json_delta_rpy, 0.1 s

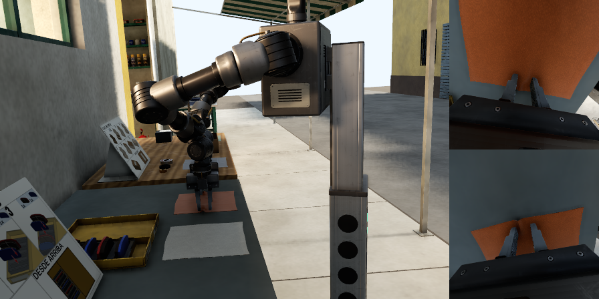R 428 -39 13, 0 0 -100, -93 -36 0, 27. L 364 131 13, 0 0 -100, -94 -35 0, 27. Base. Camera -175 1354 480, 34 -92 -20, -94 -33 -6

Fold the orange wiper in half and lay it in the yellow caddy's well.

{"right": {"position": {"x": 0.9, "y": -0.2, "z": -0.1}, "rotation": {"roll": -0.2, "pitch": 0.2, "yaw": 0.0}, "grip": 0.16}, "left": {"position": {"x": 0.3, "y": -0.8, "z": 0.0}, "rotation": {"roll": 0.1, "pitch": -0.1, "yaw": -0.1}, "grip": 0.16}}
